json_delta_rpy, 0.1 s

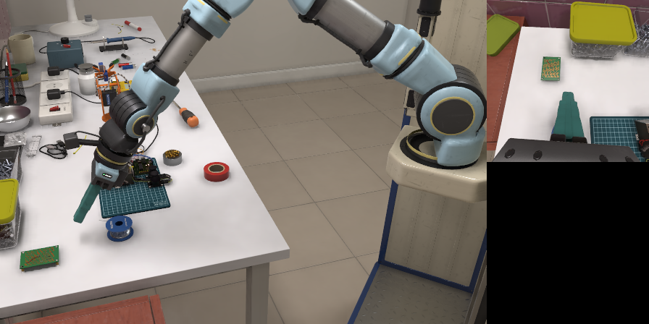R 528 -731 59, 34 -39 -86, -76 -65 0, 0. Camera 1126 -53 685, -76 -40 -51, -47 89 0

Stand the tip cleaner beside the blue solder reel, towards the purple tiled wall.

{"arm": {"position": {"x": -5.1, "y": -1.0, "z": 6.7}, "rotation": {"roll": -0.4, "pitch": -0.2, "yaw": 0.0}, "grip": 0.50}}
